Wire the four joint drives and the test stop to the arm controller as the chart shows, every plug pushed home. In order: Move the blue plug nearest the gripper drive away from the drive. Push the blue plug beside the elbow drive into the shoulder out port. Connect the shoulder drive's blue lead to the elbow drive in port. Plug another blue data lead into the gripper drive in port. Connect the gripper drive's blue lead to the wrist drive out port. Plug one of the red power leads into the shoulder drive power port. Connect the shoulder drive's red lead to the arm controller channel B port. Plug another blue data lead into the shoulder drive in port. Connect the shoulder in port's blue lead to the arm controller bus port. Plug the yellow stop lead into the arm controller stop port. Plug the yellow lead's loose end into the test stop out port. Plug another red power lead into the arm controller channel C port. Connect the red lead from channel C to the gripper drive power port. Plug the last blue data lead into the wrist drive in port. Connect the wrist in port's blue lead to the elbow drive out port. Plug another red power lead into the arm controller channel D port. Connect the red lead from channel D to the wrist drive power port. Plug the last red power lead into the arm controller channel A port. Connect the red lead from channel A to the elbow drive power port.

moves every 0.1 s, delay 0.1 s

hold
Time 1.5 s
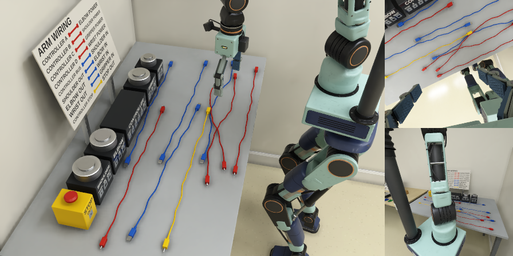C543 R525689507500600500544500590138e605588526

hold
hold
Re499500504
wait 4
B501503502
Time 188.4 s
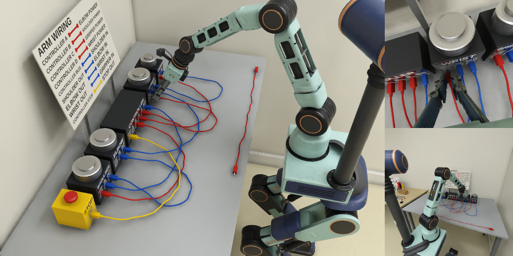C543 R463749569452587512525500597013e560640523

R490500503
R491500503
hold
hold
R492501502
R490502503
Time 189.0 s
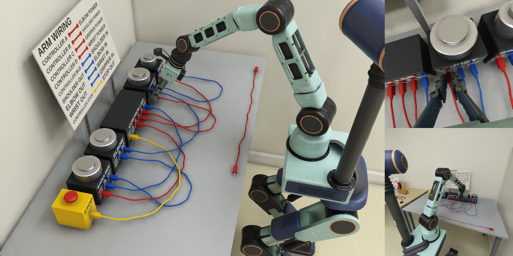C543 R462749569453587511524501597013e558641523

R489503503
R492503503501500501500
hold
hold
R497501501
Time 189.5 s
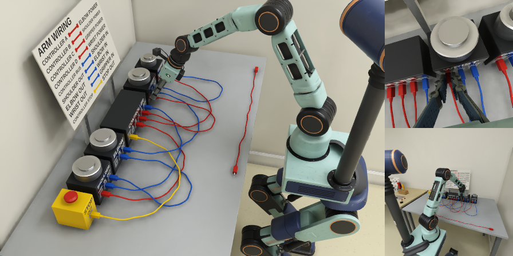C543 R461749569452587511524500597013e558641523

R501500500
R502500500
hold
hold
R502500500500500500512
hold
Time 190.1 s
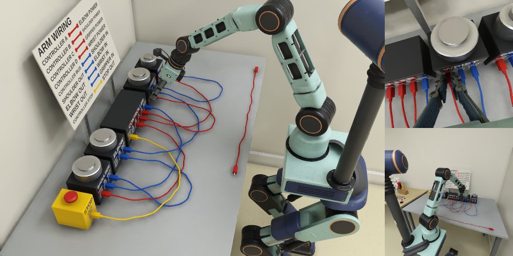C543 R461749569451586512524500597013e559641523

hold
hold
hold
hold
R509491499500506500500
R520482499500513500500
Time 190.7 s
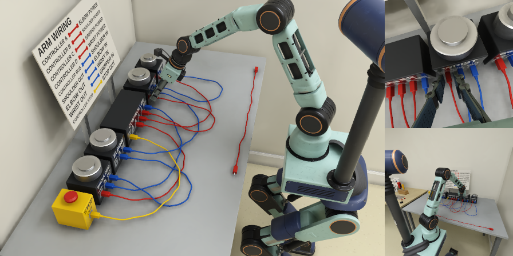C543 R462749569452587513525500597025e560640521

R532477502500516500500
R540480508500517499500
R545484514500518499500
R548488519500518499500
R550494524500518499500
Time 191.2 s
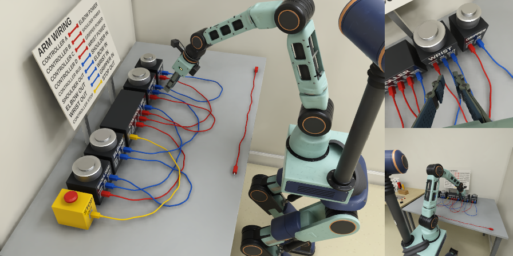C543 R479739572457586525551500586025e571633511

R548499526500518499500
R548501528500518499500
R548502529500518499500
R546502529500518499500
R546502529500518499500
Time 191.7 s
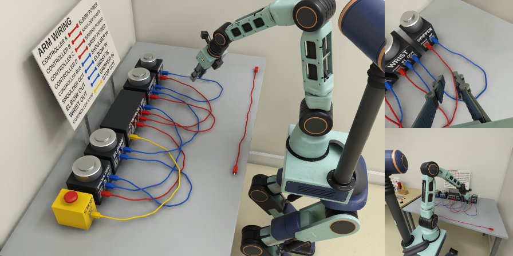C543 R506737585467587538576500565025e582629507

R547502529500518499500
R547501530500518500500
R546502529500518499500
R547502529500518499500
R547503530501518499500
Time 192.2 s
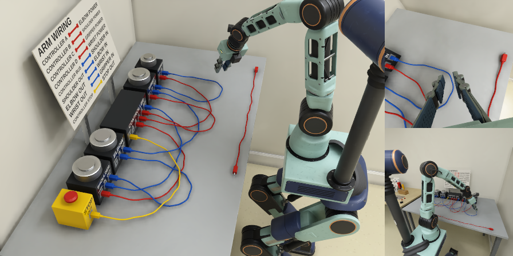C543 R534738602483587546595501533025e587629508

R546503529501518499500
R545505529500518499500
R545508529500518500500
R541511526500518500500e477506512
R536511523501518499500
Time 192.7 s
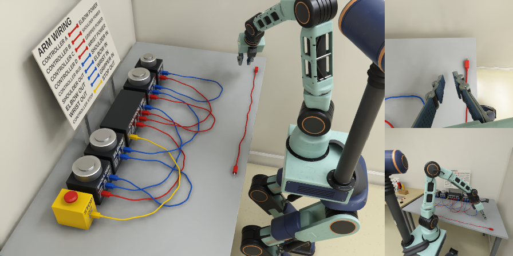C543 R559741617500587549600501499025e580631514

R525511518501515499500
R518510513500513500500
R509506507500508500500
hold
hold
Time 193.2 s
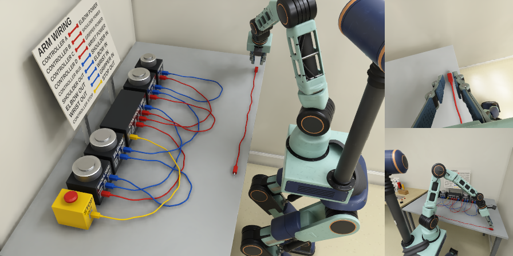C543 R570746624511587548597500477025e572634519

R500510501501501499500
R500520502
R499522502501501499500
R500516501
R499511500
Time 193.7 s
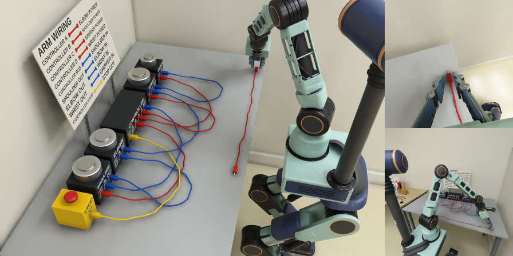C543 R570753624513586549597499476025e566637523

R500506500
R500502500
hold
hold
R500500500500500500475
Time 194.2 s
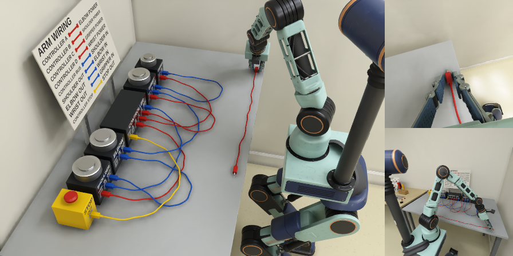C543 R570756624513586549597499476025e565638523

hold
hold
hold
hold
hold
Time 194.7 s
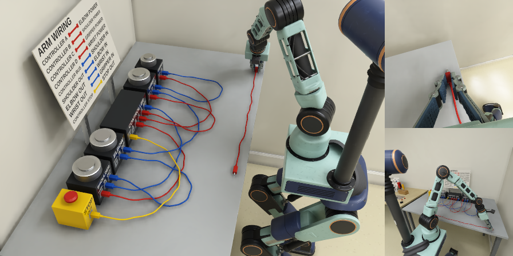C543 R570756624513586549597499476013e565638523

hold
hold
R498490498500496500500
R495479494500491501500
R489471487500488501500
R482470480499487500500
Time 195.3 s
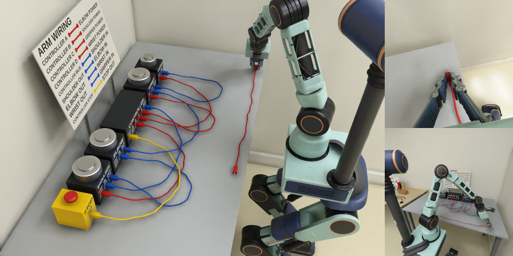C543 R569750623508586550599500484013e574633518

R474473472499487499500
R468480467500487500500
R464488464500487500500
R463494462499487500500
R463497461499487500500
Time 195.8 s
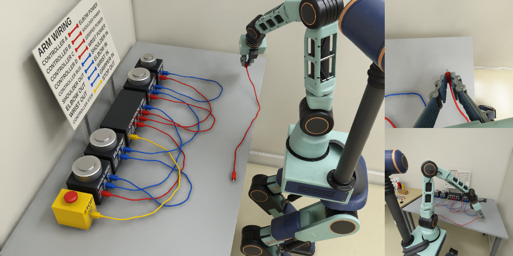C543 R554739608497586551600500507013e588629508

R464499462499487500500
R462500462499486500500
R462501461499486500500
R463501461499487501500
R463500462500487501500
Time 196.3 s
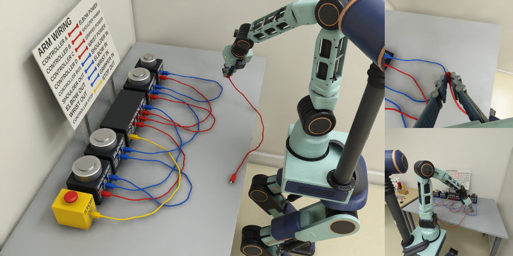C543 R531738586484586547594499534013e597628505

R463500462500486500500
R463500462499486500500
R463500463499487501500
R462500463499487501500
R462501462499486500500
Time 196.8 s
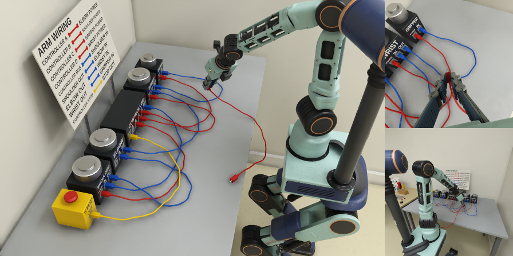C543 R512738567473586543584500554013e595628503

R463501462499486500500
R463500462500486501500
R462500463500487501500
R462500462499487500500
R462500462499486500500
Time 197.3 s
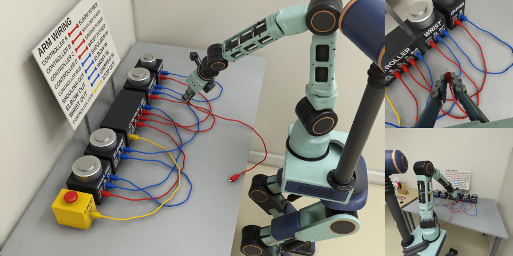C543 R489738545463587533566500575013e583629499

R462501463499486501500
R461503464500487501500
R461507466500487500500
R460510467499486500500
R463514474499486501500
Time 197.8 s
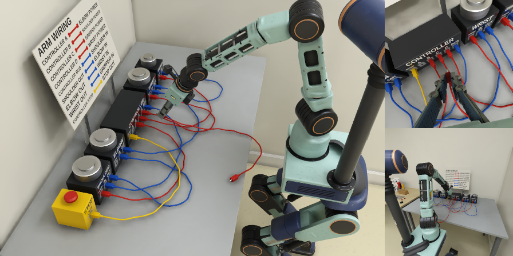C543 R469740528457587524548499588013e572632496

R469517481499487501500
R477516488500488501500
R484512495500490501500
R493506499499494501500
R498502500
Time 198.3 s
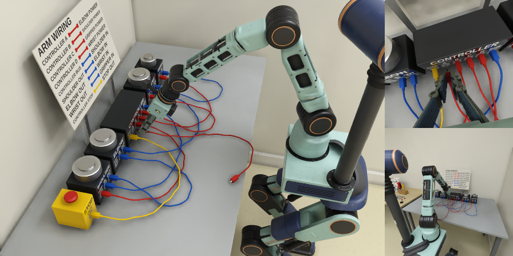C543 R454748518452587513527500596013e559637498

hold
hold
R498500502
R495501503
R494501503
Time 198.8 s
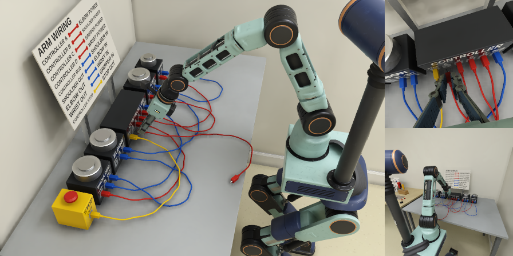C543 R453748519452587512525501597013e558638500

R494501502
R492500502
R489500503501500500500
hold
R493501502
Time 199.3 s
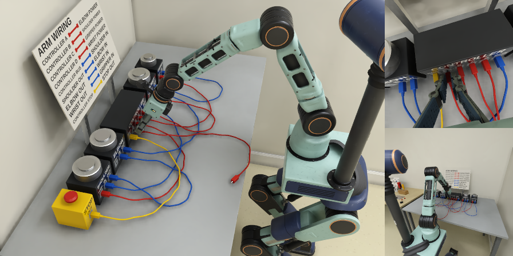C543 R450748520453588512525500597013e555639500

hold
hold
R492501503
R490502503
R488503503
R491503503
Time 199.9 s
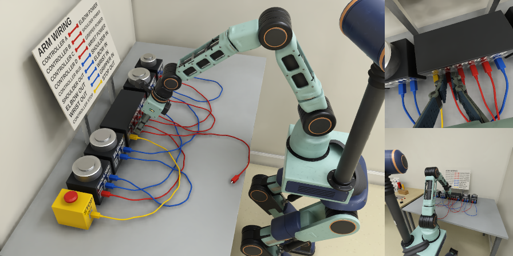C543 R449748520453588512524500597013e554639501

hold
hold
R496501502
R501500501
R502500500
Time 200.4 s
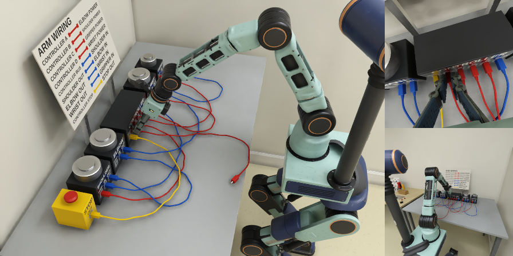C543 R449749520452587512524500597013e555639500

hold
R501500500500500500500
hold
R501500500500500500512
hold
hold
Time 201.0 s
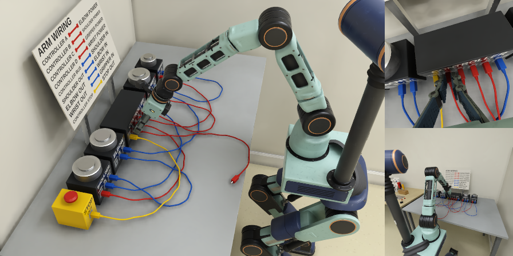C543 R449749520452587512524500597020e555639500

hold
hold
hold
R508492499500494500500
R516485497500487500500
R525480495500483500500
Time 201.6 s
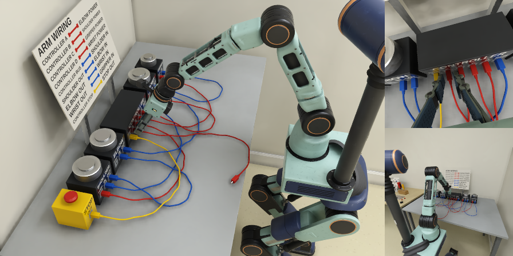C543 R452745519451587508516500599025e560637503

R530480490500481500500
R535483487500481500500
R539488485499481499500
R540494482499481499500
R540498481500481500500
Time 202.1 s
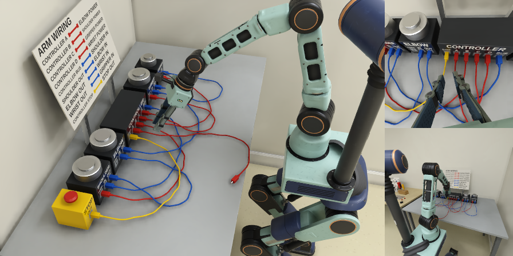C543 R469738513451587492484500599025e576631507

R540502480500481499500
R540504480499481499500
R539507479499481499500
R538508480499481500500
R535509482500480500500
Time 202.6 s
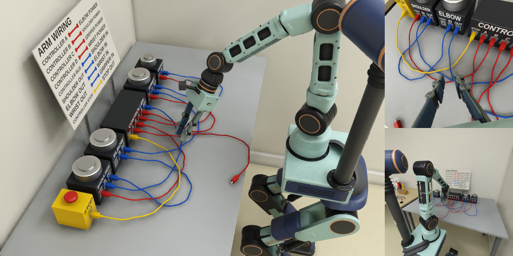C543 R492740500457586474448500585025e592628501

R531509484500481499500
R523509488500483499500
R516507492499486499500
R509504496499491499500
hold
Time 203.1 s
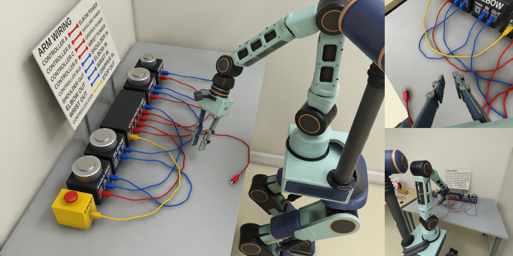C543 R503744495466586463427500568025e593628500

hold
hold
B496501500
B486506500
B473513500
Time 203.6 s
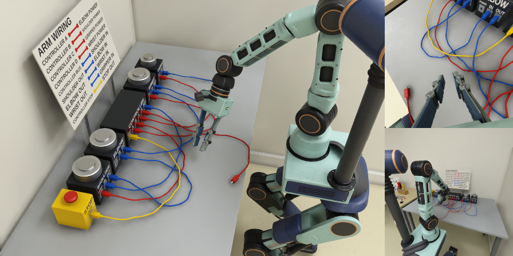C543 R505744494467587463426500567025e593628500

B461519499
B453523499
B450524499
B452523500
B460519500
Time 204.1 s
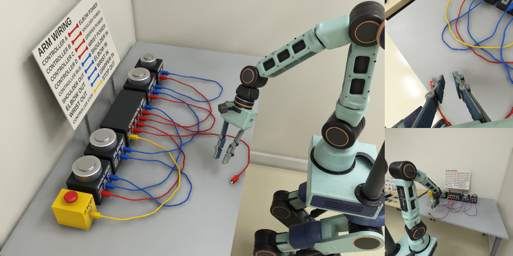C543 R527744476466587463426500568025e615628482

B471514499
B485507499
hold
hold
hold
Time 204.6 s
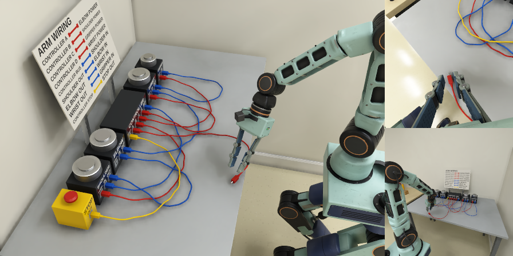C543 R533744470466587463426500568025e623628476

hold
hold
R502513499500499500500
R504525498500498500500
R503527498500498500500
